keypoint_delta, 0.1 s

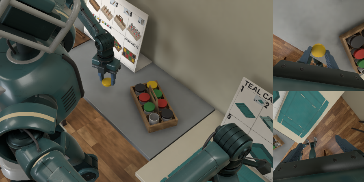R 201 781 399, 0 100 0, 8 0 -100, 110. L -118 1033 1039, 0 100 1, 90 1 -43, 46. Base. Camera 1124, 1 73 69, 100 -1 0

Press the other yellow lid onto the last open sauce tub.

R500500500 L530487471494500503507500497 B500500500
